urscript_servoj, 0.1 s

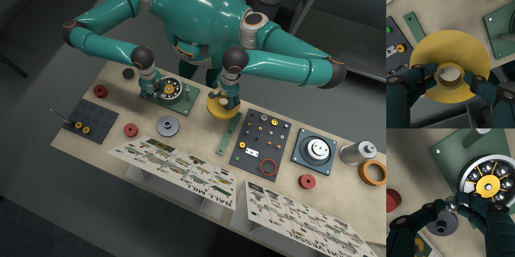R joints 111 50 -63 115 -80 99 117, 406 -55 106, 0 -1 -100, -90 43 0, 16, tips 0 -17 145, 12 15 147, -12 17 147. L joints 116 88 -59 129 -62 100 -48, 361 228 184, 0 0 -100, -50 -87 0, 36, tips 0 27 145, 12 -26 146, -12 -27 146. Torso joints 404. Base. Camera 756 271 917, -31 -13 -94, -39 92 0
servoj([1.9346, 0.8728, -1.0976, 2.0127, -1.4028, 1.7265, 2.0353]) # right
rq_move(223) # right
set_thumb([0.000, -0.017, 0.145]) # right
set_index([0.012, 0.015, 0.147]) # right
set_middle([-0.012, 0.017, 0.147]) # right
servoj([2.0194, 1.5322, -1.0378, 2.2489, -1.0822, 1.7391, -0.8357]) # left
rq_move(181) # left
set_thumb([0.000, 0.027, 0.145]) # left
set_index([0.012, -0.026, 0.146]) # left
set_middle([-0.012, -0.027, 0.146]) # left
set_torso([0.404])
set_base([0.000, 0.000, 0.0000])

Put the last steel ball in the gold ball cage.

servoj([1.9343, 0.8451, -1.0994, 2.0842, -1.4010, 1.7147, 2.0881]) # right
rq_move(253) # right
set_thumb([0.000, -0.004, 0.140]) # right
set_index([0.012, 0.005, 0.142]) # right
set_middle([-0.012, 0.006, 0.143]) # right
servoj([2.0201, 1.5326, -1.0371, 2.2482, -1.0811, 1.7398, -0.8359]) # left
rq_move(211) # left
set_thumb([0.000, 0.003, 0.136]) # left
set_index([0.012, -0.008, 0.140]) # left
set_middle([-0.012, -0.007, 0.139]) # left
set_base([0.000, 0.000, 0.0001])
